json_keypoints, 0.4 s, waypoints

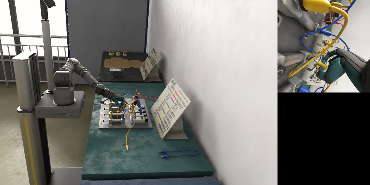R 467 7 89, 49 -68 -55, 82 57 2, 1, tips 17 28 90, 18 47 92, 6 38 52. Base. Camera 403 -1470 832, 10 92 -39, 99 -8 6
{"arm": {"points": [408.9, 89.0, 154.2, 458.6, 1.0, 88.6, 476.2, 13.4, 88.9], "thumb": [17.1, 28.2, 90.3], "index": [18.4, 46.5, 92.1], "middle": [5.6, 38.1, 52.5]}, "base": [0.0, 0.0, 0.000]}

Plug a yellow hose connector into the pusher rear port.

{"arm": {"points": [409.2, 86.9, 142.9, 461.5, -3.3, 82.5, 478.5, 8.0, 83.8], "thumb": [18.5, 37.5, 86.2], "index": [17.4, 36.7, 86.1], "middle": [5.7, 38.8, 51.7]}, "base": [0.1, 0.1, 0.000]}
